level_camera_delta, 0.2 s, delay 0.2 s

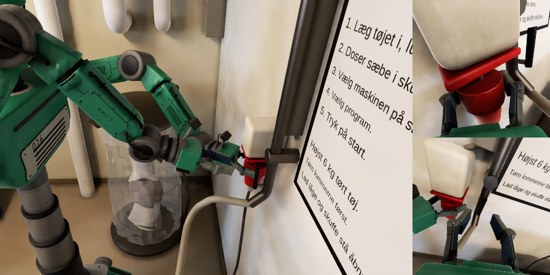R 78 451 589, 95 30 6, 9 -10 -99, 40. L 189 527 681, 87 2 -50, -50 0 -87, 69. Camera 1718, 3 53 85, 100 -5 0

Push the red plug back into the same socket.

R500500500 L498492500500500500490
